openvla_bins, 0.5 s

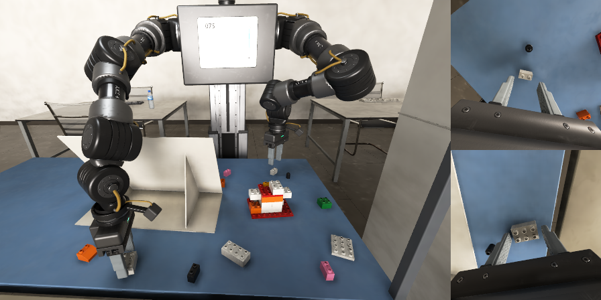R -227 249 481, 2 92 38, 20 37 -91, 60. L 202 39 859, 2 93 38, -70 28 -66, 47. Base. Camera 436, -2 -92 -38

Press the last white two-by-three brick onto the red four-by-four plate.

127 129 129 128 128 128 47 128 128 128 128 128 128 108 128 128 128
